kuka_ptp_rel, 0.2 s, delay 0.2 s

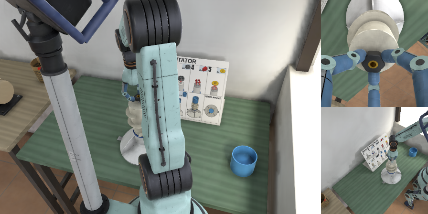R joints -34 4 118 -6 52 -152, 313 212 293, 1 0 -100, -98 -18 -1, 26, tips 0 -22 146, 17 9 146, -19 10 146. Torso joints 280. Base. Camera -386 -148 976, 67 26 -69, 30 -95 -7

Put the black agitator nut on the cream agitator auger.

PTP_REL {A1 -0.03, A2 -0.02, A3 0.16, A4 -0.01, A5 -0.14, A6 0.05}
GRIP(11.0)
